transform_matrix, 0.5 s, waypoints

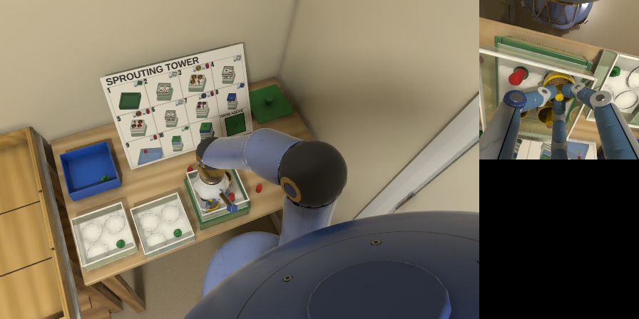R 344 72 94, 0 0 -100, 30 95 0, 7, tips 0 -12 146, 11 6 146, -9 5 147. Base. Camera -35 242 1047, 42 -27 -86, -41 -91 9
matrix: -0.955 0.297 -0.001 0.344 0.297 0.955 0.003 0.072 0.002 0.003 -1.000 0.094; gripper: 0.007; thumb: 0.000 -0.012 0.146; index: 0.011 0.006 0.146; middle: -0.009 0.005 0.147
base: 0.000 0.000 0.000

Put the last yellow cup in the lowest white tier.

matrix: -0.955 0.296 0.000 0.344 0.296 0.955 0.003 0.072 0.001 0.003 -1.000 0.082; gripper: 0.000; thumb: 0.000 -0.004 0.143; index: 0.000 0.000 0.140; middle: 0.001 -0.001 0.141
